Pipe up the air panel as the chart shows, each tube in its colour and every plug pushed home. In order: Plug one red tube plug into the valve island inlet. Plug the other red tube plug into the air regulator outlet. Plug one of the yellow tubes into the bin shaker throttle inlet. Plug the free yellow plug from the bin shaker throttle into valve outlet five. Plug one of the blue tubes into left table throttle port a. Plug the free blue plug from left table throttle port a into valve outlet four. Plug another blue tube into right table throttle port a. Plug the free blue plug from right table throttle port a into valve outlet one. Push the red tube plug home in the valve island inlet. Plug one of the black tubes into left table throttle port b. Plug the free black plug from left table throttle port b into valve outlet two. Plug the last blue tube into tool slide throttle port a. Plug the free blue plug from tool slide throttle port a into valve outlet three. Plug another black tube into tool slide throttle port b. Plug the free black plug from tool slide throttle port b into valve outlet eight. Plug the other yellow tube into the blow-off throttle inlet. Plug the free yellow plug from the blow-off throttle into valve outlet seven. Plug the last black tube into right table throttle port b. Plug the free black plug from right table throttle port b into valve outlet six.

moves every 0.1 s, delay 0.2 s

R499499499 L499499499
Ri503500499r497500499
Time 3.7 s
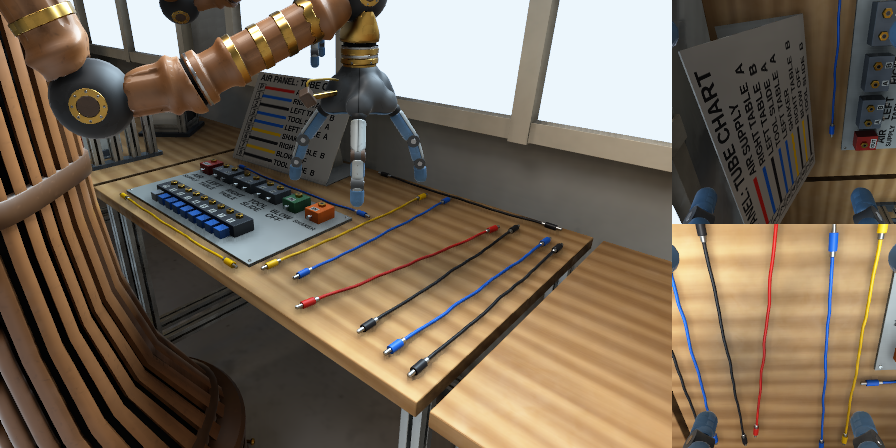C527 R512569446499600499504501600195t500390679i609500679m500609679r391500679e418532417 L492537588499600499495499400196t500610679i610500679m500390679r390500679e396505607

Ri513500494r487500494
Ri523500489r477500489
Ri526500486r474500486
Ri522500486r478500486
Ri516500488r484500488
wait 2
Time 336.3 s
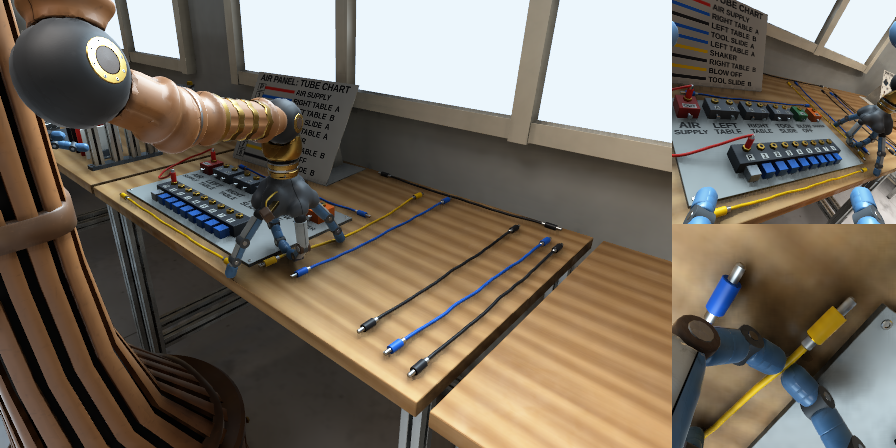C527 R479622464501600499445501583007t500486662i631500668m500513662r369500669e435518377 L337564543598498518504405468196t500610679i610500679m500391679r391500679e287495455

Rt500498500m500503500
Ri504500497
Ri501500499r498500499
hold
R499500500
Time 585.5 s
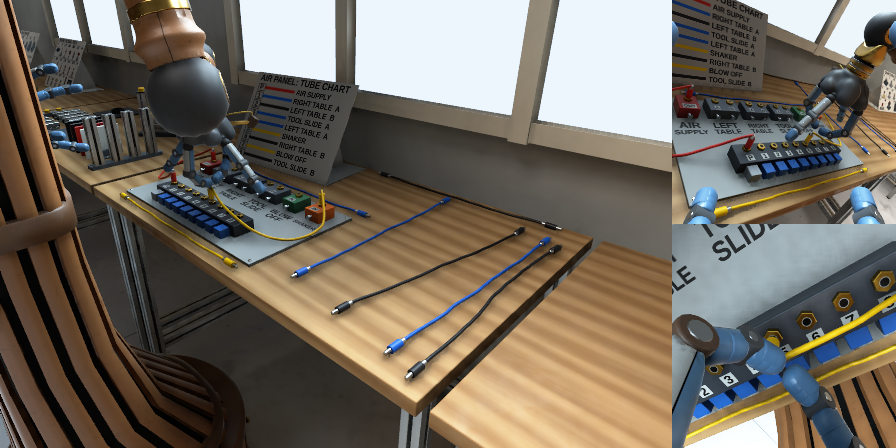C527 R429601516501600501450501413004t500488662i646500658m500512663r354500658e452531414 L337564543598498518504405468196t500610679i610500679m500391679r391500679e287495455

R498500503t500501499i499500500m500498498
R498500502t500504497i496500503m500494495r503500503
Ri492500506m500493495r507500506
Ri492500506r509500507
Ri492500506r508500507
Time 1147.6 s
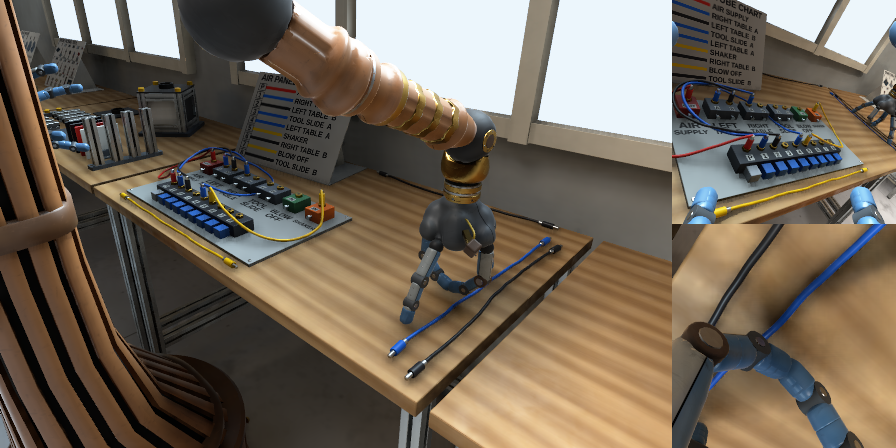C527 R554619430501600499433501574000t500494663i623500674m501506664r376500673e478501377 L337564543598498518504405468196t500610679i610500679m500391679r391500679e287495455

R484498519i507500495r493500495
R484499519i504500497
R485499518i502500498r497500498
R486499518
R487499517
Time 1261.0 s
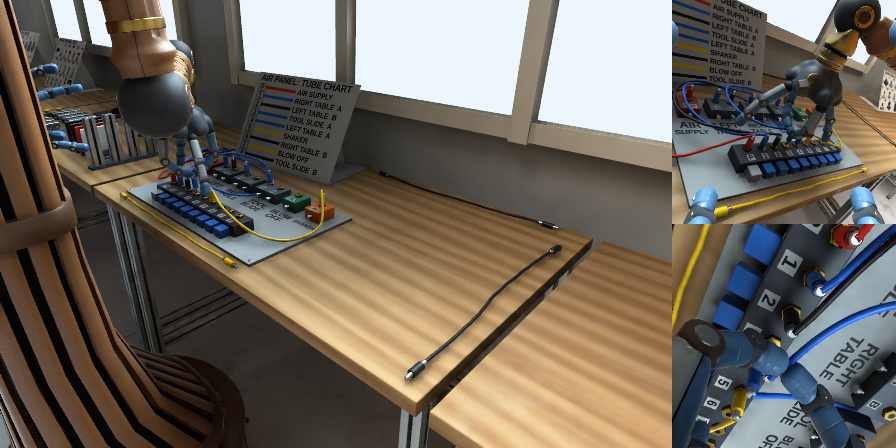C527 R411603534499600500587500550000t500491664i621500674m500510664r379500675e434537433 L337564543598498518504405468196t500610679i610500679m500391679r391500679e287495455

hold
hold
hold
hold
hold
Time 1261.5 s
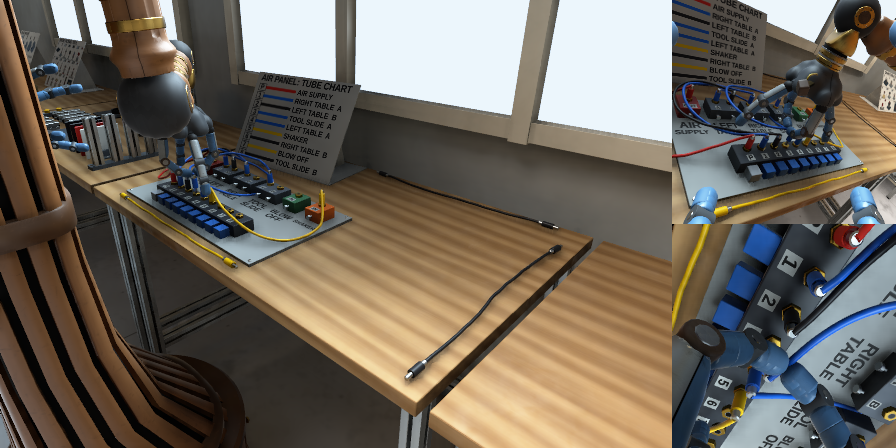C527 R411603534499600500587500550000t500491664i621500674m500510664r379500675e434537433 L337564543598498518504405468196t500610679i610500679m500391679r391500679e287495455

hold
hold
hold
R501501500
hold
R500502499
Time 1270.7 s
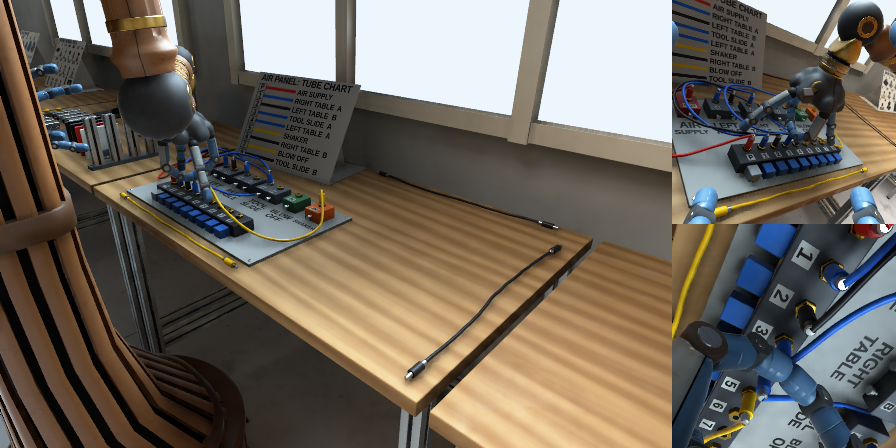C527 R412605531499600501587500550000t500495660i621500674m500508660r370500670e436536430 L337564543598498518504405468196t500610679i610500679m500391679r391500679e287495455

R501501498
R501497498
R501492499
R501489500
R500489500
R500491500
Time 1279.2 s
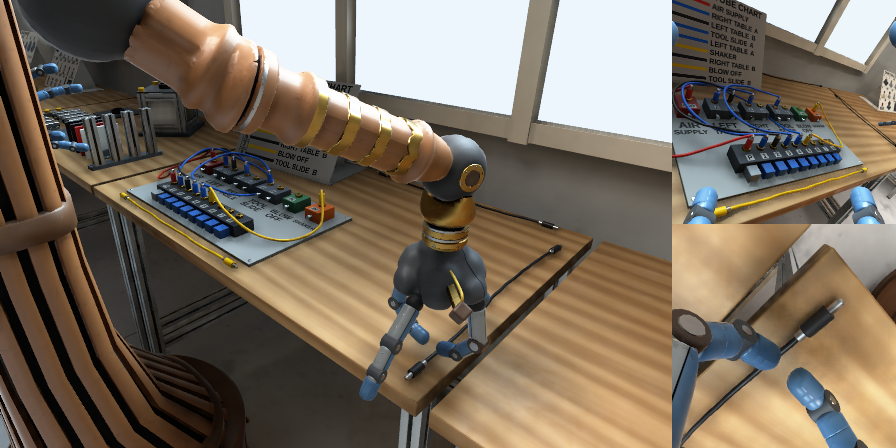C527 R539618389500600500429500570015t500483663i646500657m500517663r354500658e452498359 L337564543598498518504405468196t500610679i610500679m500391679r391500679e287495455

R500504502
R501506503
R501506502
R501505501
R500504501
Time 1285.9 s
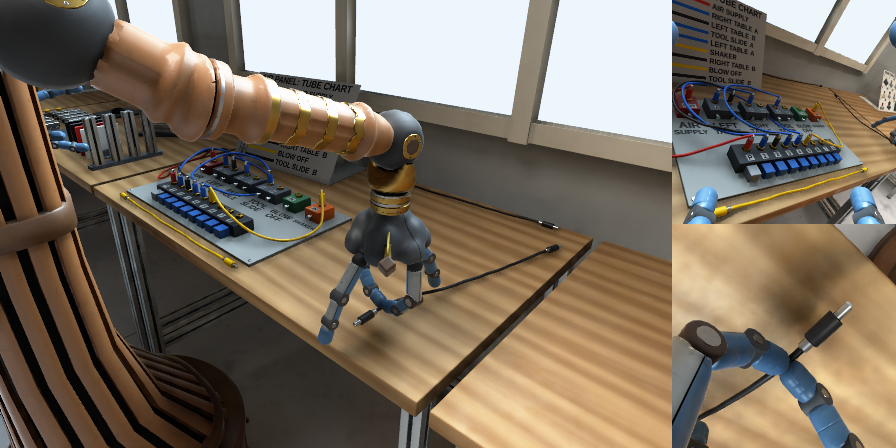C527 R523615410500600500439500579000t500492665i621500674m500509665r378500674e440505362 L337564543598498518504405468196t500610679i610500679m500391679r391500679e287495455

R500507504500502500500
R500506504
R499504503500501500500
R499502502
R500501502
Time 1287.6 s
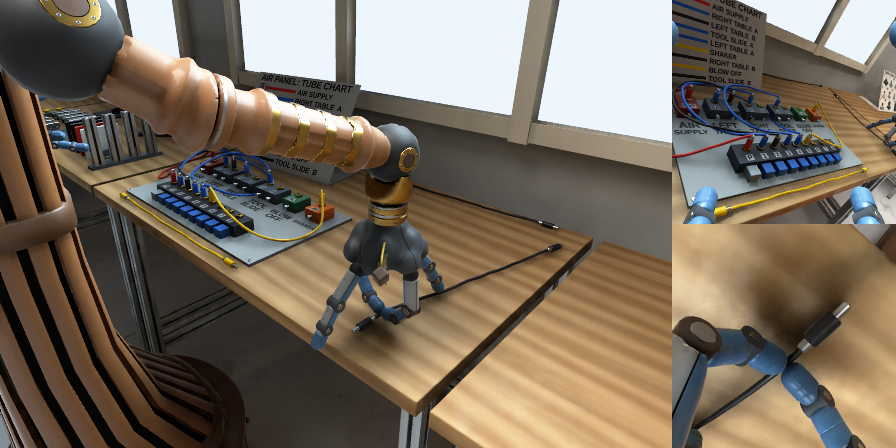C527 R523620412500600500442501581004t500488663i633500667m500511663r367500667e440508365 L337564543598498518504405468196t500610679i610500679m500391679r391500679e287495455

hold
hold
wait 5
R500498501
R500495502
R500492502
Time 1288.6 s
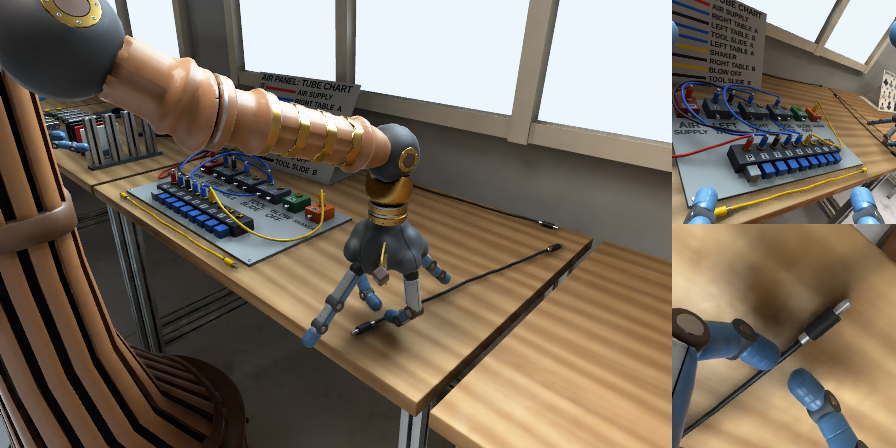C527 R523620412500600499442501581016t500482663i646500658m500518663r354500658e440508365 L337564543598498518504405468196t500610679i610500679m500391679r391500679e287495455

R500490501
R500489501
R499490501
R499493500
R499495501
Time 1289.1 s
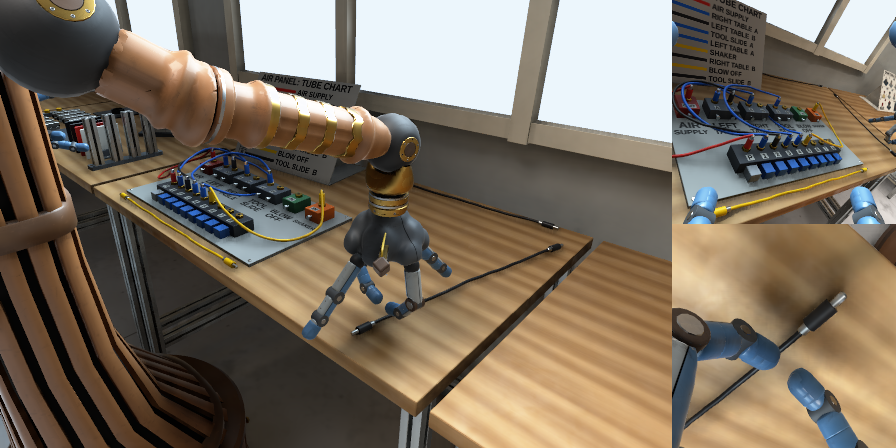C527 R523616412500600499442501581016t500482663i646500658m500518663r354500658e440507364 L337564543598498518504405468196t500610679i610500679m500391679r391500679e287495455

hold
R500499501
hold
hold
hold
Re492508507
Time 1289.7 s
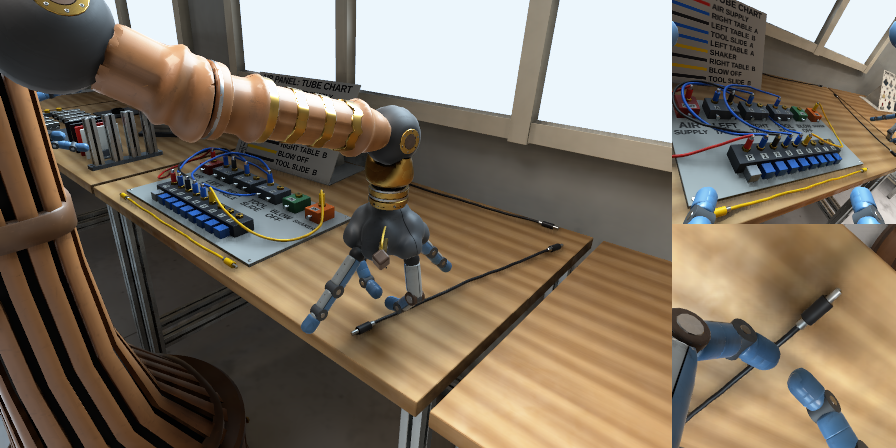C527 R523614412500600499442501581016t500482663i646500658m500518663r354500658e440506363 L337564543598498518504405468196t500610679i610500679m500391679r391500679e287495455

Re485515514
Re484517517
Re485516517
Re486516518
Re487516518
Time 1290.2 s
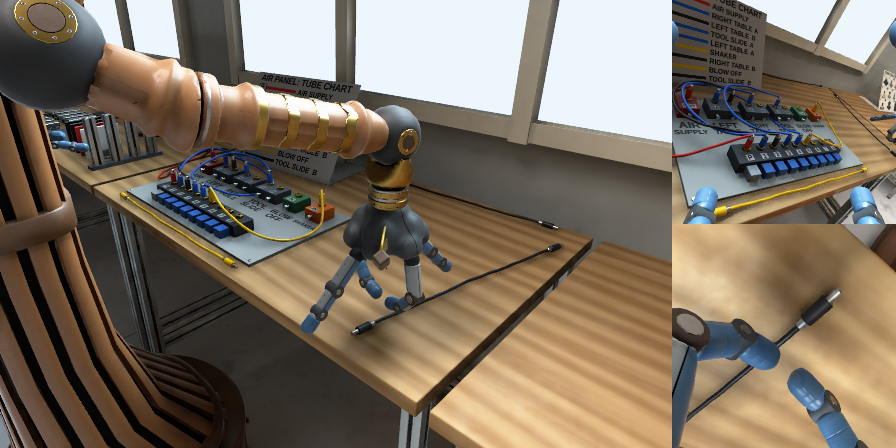C527 R523614412500600500442500581016t500482663i646500658m500518663r354500658e435511368 L337564543598498518504405468196t500610679i610500679m500391679r391500679e287495455

Re488515519
Re488514520
Re489513520
Re490513521
Re490513522
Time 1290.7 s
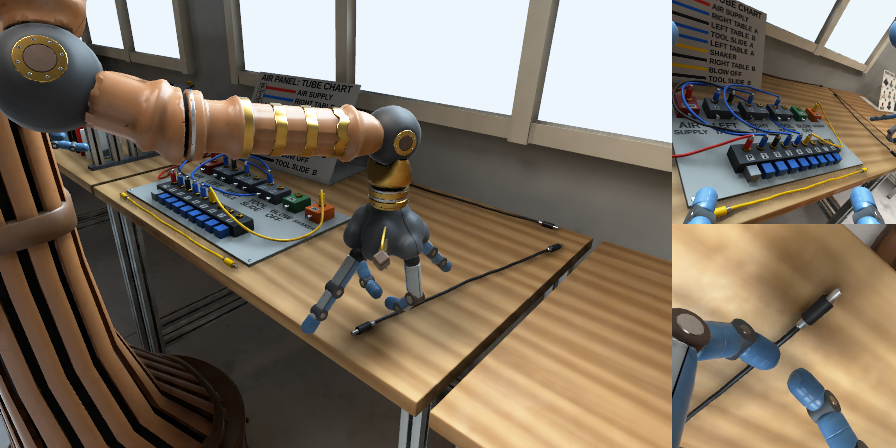C527 R523614412500600500442500581016t500482663i646500658m500518663r354500658e428519378 L337564543598498519504405468196t500610679i610500679m500391679r391500679e287495455

Re491513522
Re492512522
Re493511522
Re494510522
Re495509522
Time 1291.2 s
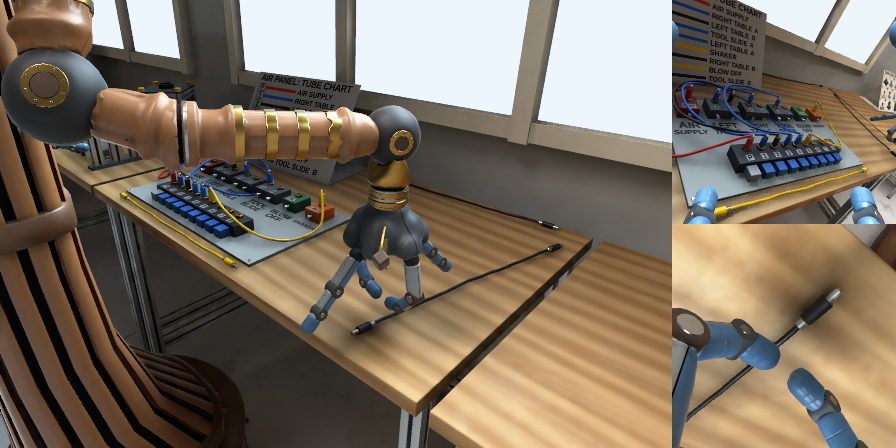C527 R523614412500600500442500581016t500482663i646500658m500518663r354500658e423526389 L337564543598498518504405468196t500610679i610500679m500391679r391500679e287495455

Re495509523
Re496509523
Re497508522
Re497507521
Re498506521
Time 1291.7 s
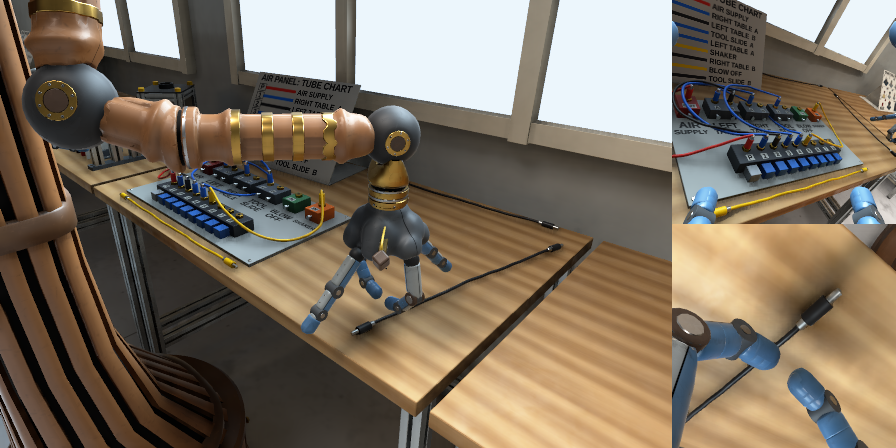C527 R523614412500600500442500581016t500482663i646500658m500518663r354500658e420531401 L337564543598498518504405468196t500610679i610500679m500391679r391500679e287495455

Re499505520
Re499505519
Re500505518
Re500504517
Re500503517
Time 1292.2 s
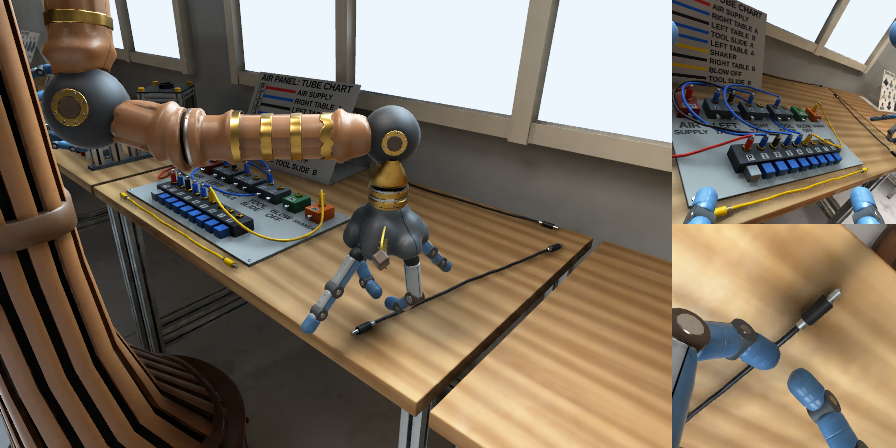C527 R523614412500600500442500581016t500482663i646500658m500518663r354500658e419534412 L337564543598498518504405468196t500610679i610500679m500391679r391500679e287495455

Re500503515
Re501503514
Re501502513
Re501502512
Re501502511
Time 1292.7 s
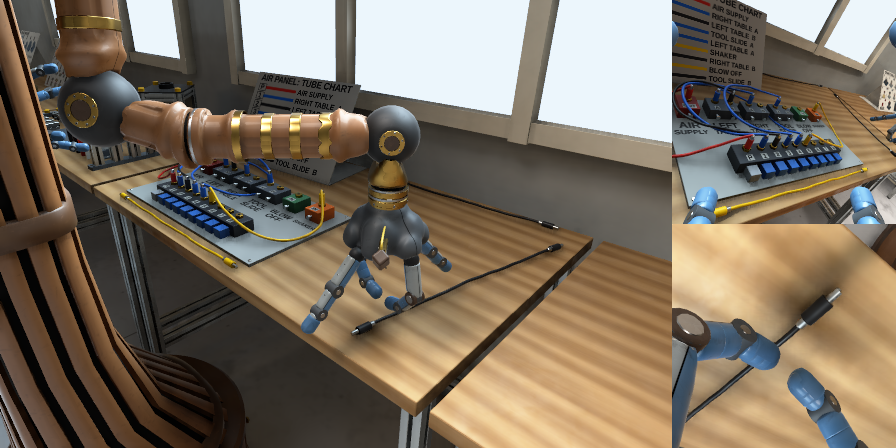C527 R523614412500600500442501581016t500482663i646500658m500518663r354500658e419536421 L337564543598498518504405468196t500610679i610500679m500391679r391500679e287495455

R500497503t500505500m500495500
R502493509500499500500
R505489516500498500500t500505500
R508484523500497500500t500505500m500495500
R510482529500496500500t500505500m500495500
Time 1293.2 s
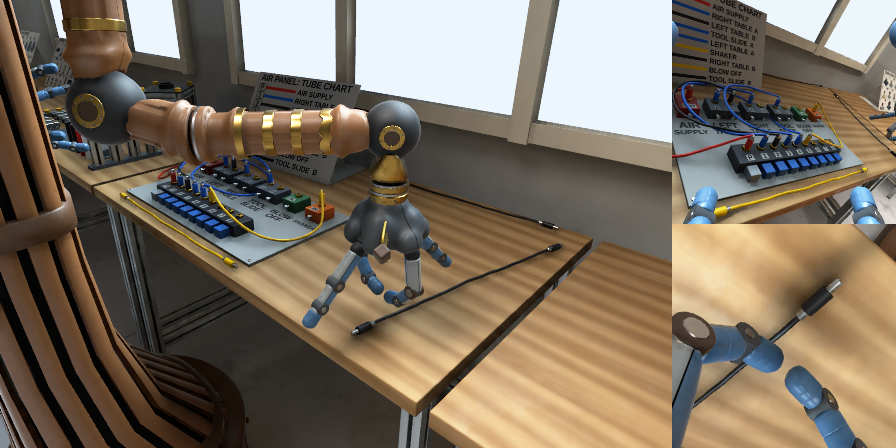C527 R523612415500600500441500581008t500486663i646500658m500514663r354500658e419537425 L337564543598498518504405468196t500610679i610500679m500391679r391500679e287495455

R510483531499495500500t500505500m500495500
R509485530499496501500t500505500m500495500
R508487532500496501500t500501499i499500500m500497498r501500501
R507490534501496500500t500503497i495500504m500494496r505500504
R506494533500496500500t500504497i492500507m500493495r508500507
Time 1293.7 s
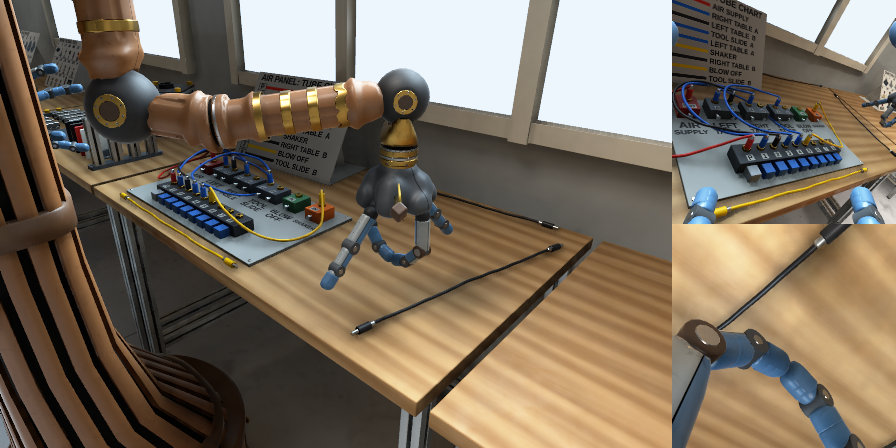C527 R529603430500600499435501576000t500492664i646500658m500509664r354500658e424537429 L337564543598498518504405468196t500610679i610500679m500391679r391500679e287495455

R505497534500495500500i492500506r508500507
R506499536500495500500i492500506r508500506
R506500538500496500500i492500506r507500505
R505500541500496500500i492500505
R504500543501496500500i492500505r506500504
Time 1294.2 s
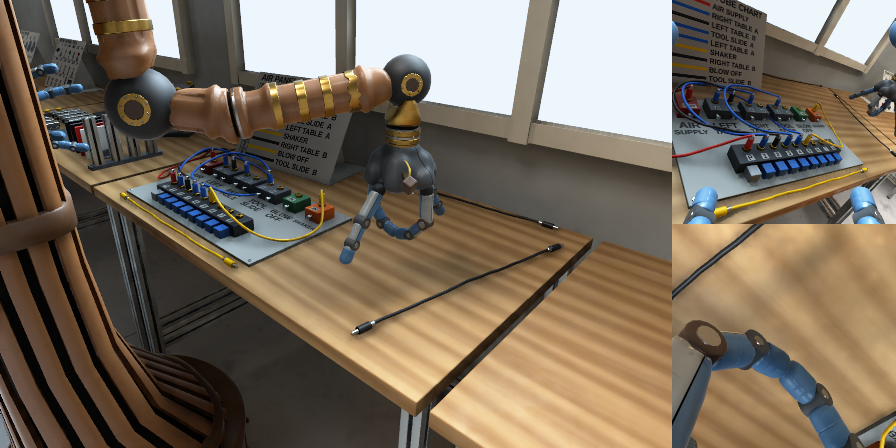C527 R532601449500600499429501570000t500493663i635500666m500508663r364500666e428537434 L337564543598498518504405468196t500610679i610500679m500391679r391500679e287495455

R504499546501495500500i494500504r507500504
R503499547500495500500i493500504
R503498549500496500500r505500503
R503498548500496500500i497500502r505500503
R503498547500495500500i497500501r505500503
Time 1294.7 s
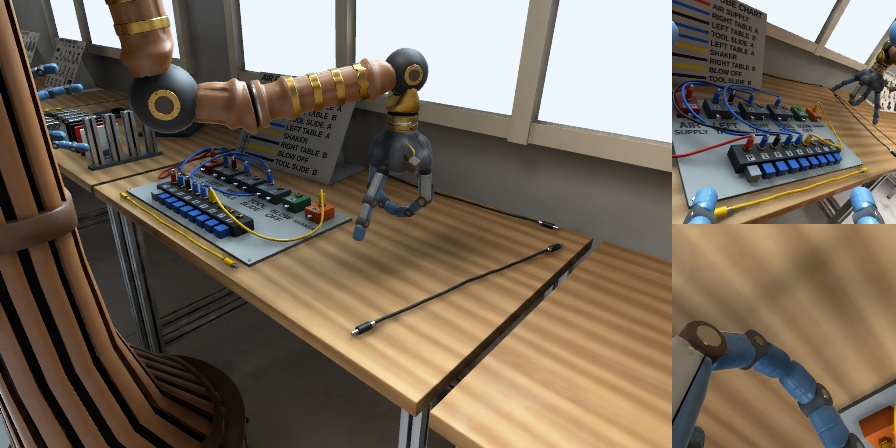C527 R535601473500600499423501564000t500493663i625500673m500508663r373500672e434537443 L337564543598498518504405468196t500610679i610500679m500391679r391500679e287495455

R503499547501495499500r503500501
R503500547501496499500i499500500
R502500545500496500500i499500500r501500500
R502500543500495500500i501500500
R501500541501495500500i500500501
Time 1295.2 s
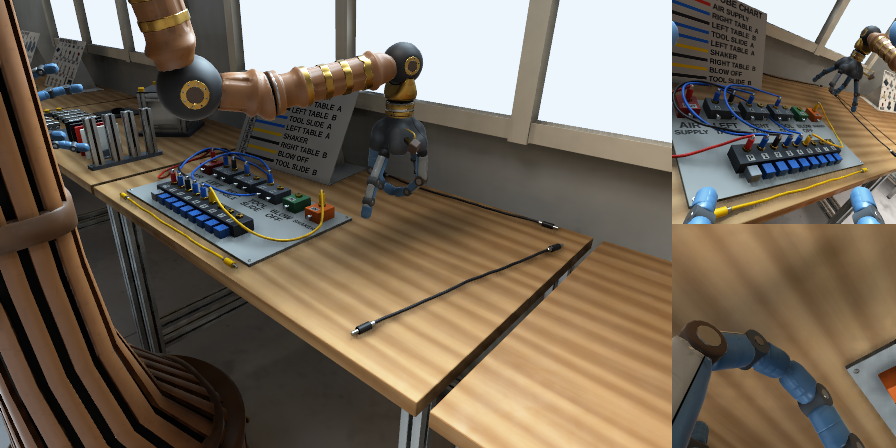C527 R537601499500600499418501558000t500493663i621500674m500508663r378500674e441535456 L337564543598498518504405468196t500610679i610500679m500391679r391500679e287495455

R500499538501496499500i501500500
R500498536500496499500i499500500
R500499534500497500500i500500499
R500500533501498500500i500500499
R498501532501498500500
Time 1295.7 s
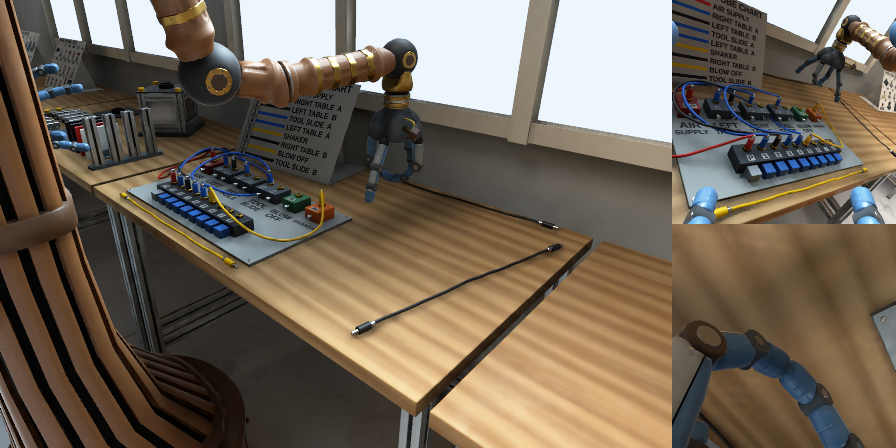C527 R538601521500600499414501551000t500493663i621500675m500508663r378500674e447531468 L337564543598498518504405468196t500610679i610500679m500391679r391500679e287495455

R497501532500498500500
R497501532500498499500
R496502532501498499500i500500501
R495504530501498500500
R496506528501498500500
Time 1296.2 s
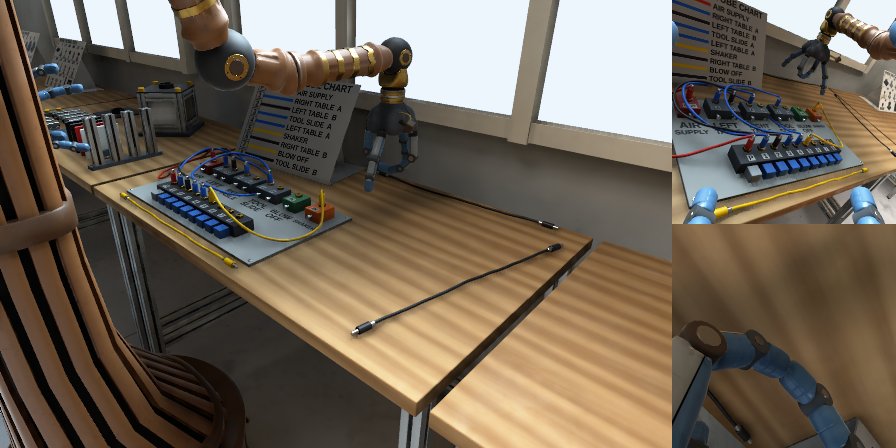C527 R537602539500600499412501548000t500493663i621500674m500508663r378500674e452527478 L337564544598498518504405468196t500610679i610500679m500391679r391500679e287495455

R497506526500498499500i499500500
R497506524500497499500
R498505521
R499505517501498500500
R499506513501498500500
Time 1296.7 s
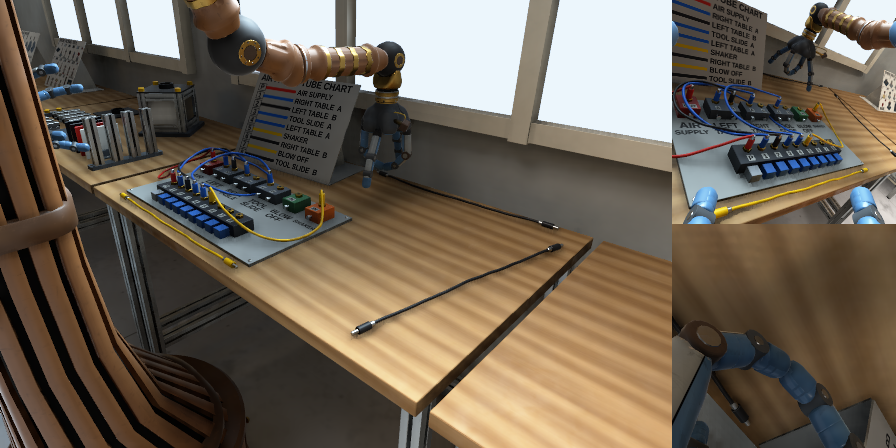C527 R536606554501600498410501544000t500493663i620500675m500508663r378500674e456521487 L337564544598498518504405468196t500610679i610500679m500391679r391500679e287495455

R500506511
R500507508
R501508507
R502509505
R502509503
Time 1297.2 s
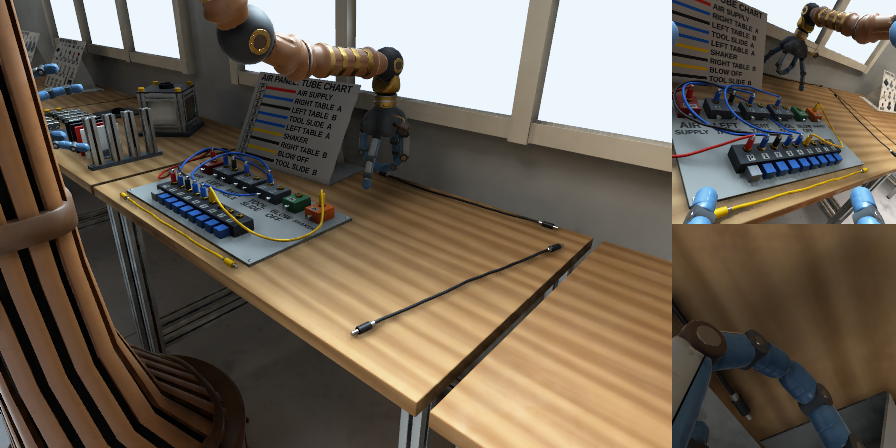C527 R536610561500600499409501542000t500493663i621500674m500508663r378500674e460517493 L337564544598498518504405468196t500610679i610500679m500391679r391500679e287495455

R501506501
R500504500
hold
hold
hold
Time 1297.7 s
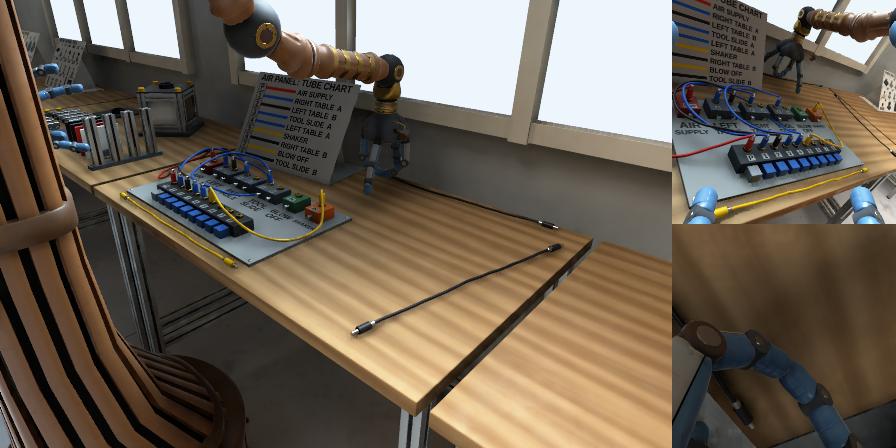C527 R537614563500600499409501542000t500493663i621500674m500508663r378500674e463514495 L337564544598498518504405468196t500610679i610500679m500391679r391500679e287495455

hold
hold
R498499497
hold
hold
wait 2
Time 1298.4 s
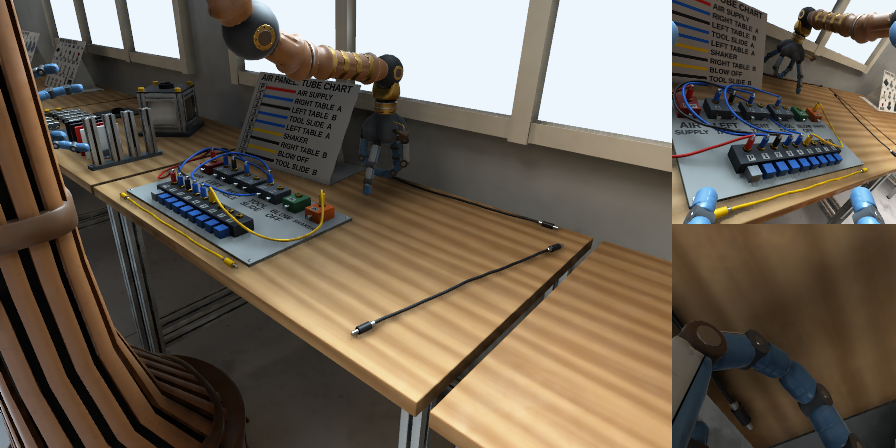C527 R536614562501600499409501542000t500493663i621500674m500508663r378500674e462515495 L337564544598498518504405468196t500610679i610500679m500391679r391500679e287495455

R500502499
R499504498
R499506497
R499508497
R499507497
R499506498
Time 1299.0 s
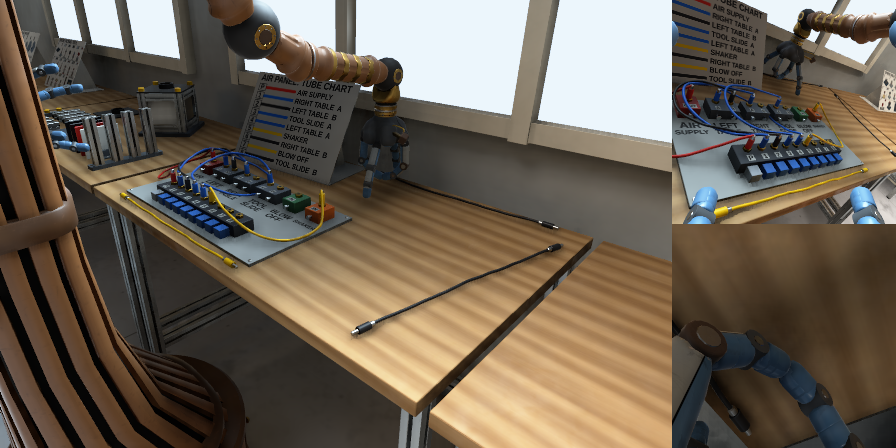C527 R536617562500600499409501542000t500493663i621500674m500508663r378500674e462515495 L337564544598498518504405468196t500610679i610500679m500391679r391500679e287495455

R498505498
R498504497
R498503497e498500502
R498503497
R497501498500499500500
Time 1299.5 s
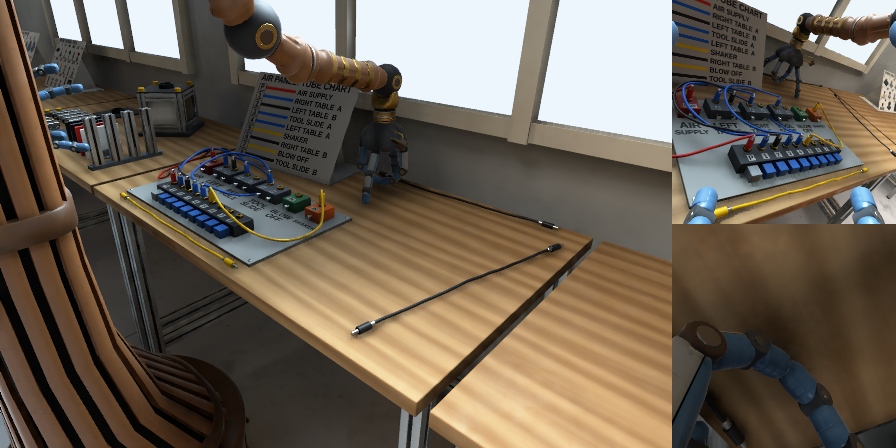C527 R536620561500600499409501542000t500493663i621500674m500508663r378500674e463515494 L337564544598498518504405468196t500610679i610500679m500391679r391500679e287495455

R497500496
R496499495500498500500
R494500494
R494500493501498500500
R495500491500497500500
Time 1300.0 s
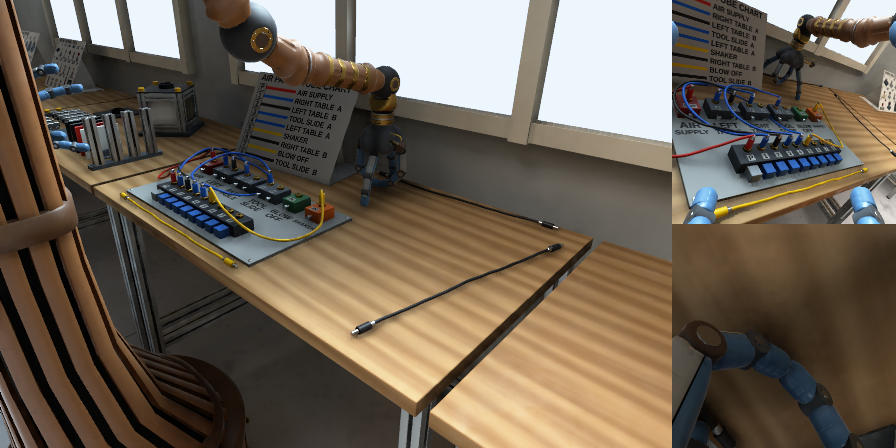C527 R534621559500600499408501540000t500493663i621500674m500508663r378500674e461516494 L337564544598498518504405468196t500610679i610500679m500391679r391500679e287495455

R495499491500496500500
R495499492500496500500
R495500491500496500500
R496500491500495500500
R495500490500495500500
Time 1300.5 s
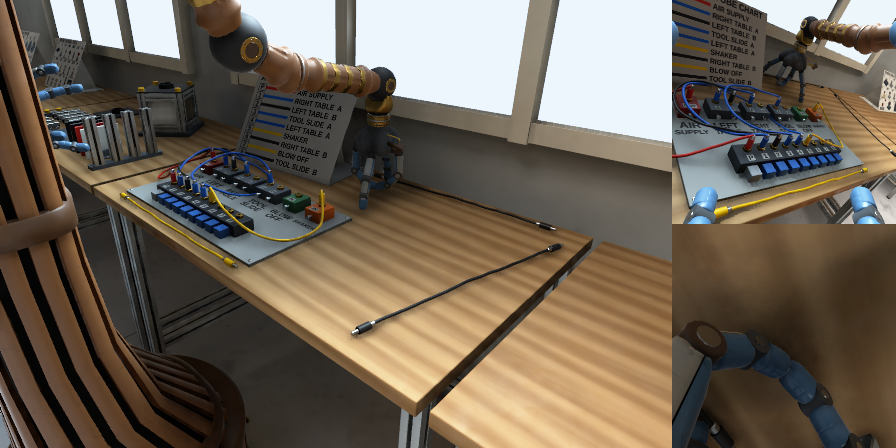C527 R531621555501600499406501534000t500493663i621500674m500508663r378500674e457520489 L337564544598498518504405468196t500610679i610500679m500391679r391500679e287495455

R495499490500495500500
R495499490500495500500
R495500490500495500500
R495500489500495500500
R496499489500495500500
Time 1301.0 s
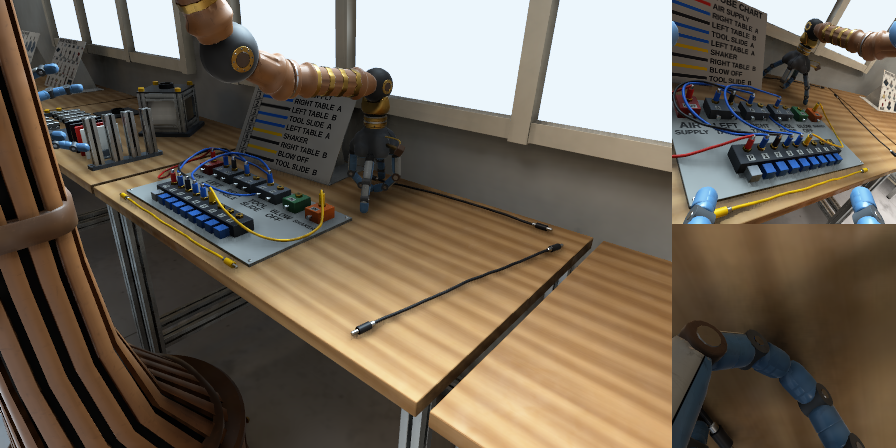C527 R529621550501600500403501525000t500493663i621500674m500508663r378499674e453524484 L337564544598498518504405468196t500610679i610500679m500391679r391500679e287495455

R496499488500495501500
R495500488499496501500
R496500490500497500500
R496500492500497500500
hold
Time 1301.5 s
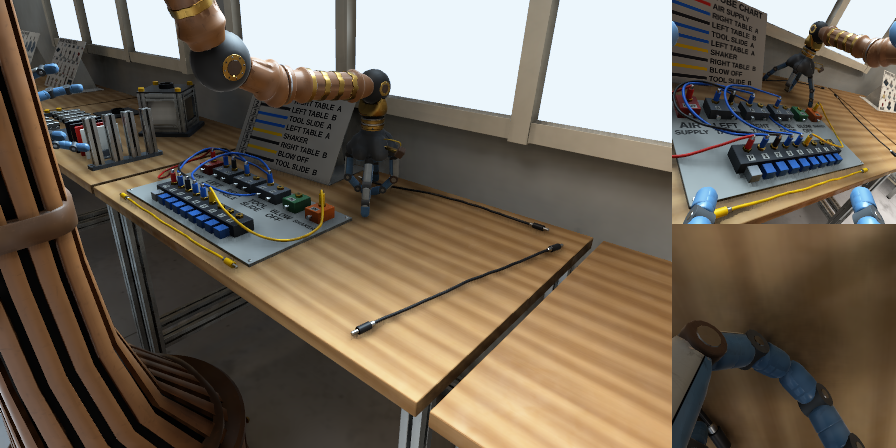C527 R526621545501600500401501517000t500493663i621500674m500508663r378499674e450527478 L337564544598498518504405468196t500610679i610500679m500391679r391500679e287495455

hold
hold
hold
hold
hold
